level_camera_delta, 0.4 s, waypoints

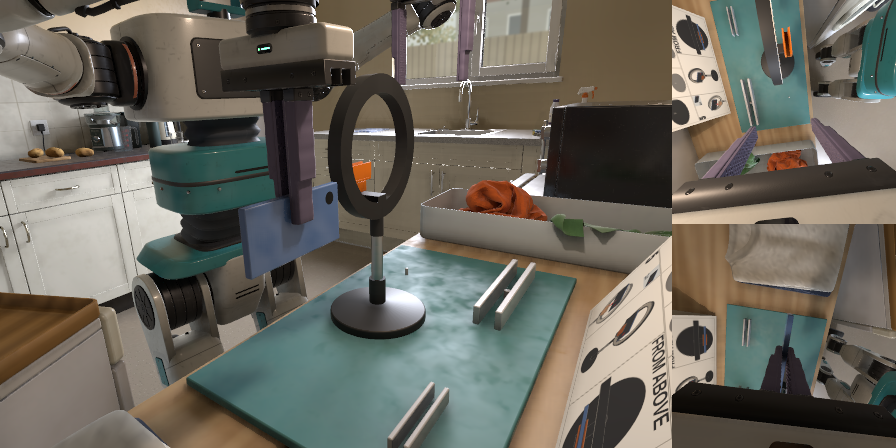R -46 106 411, 1 100 0, -81 1 59, 8. L 159 -33 737, 0 100 0, -81 0 59, 100. Base. Camera 1161, -1 29 96, 100 4 0

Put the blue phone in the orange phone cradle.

R441436551501500501492 L500500500500500500500 B500500500
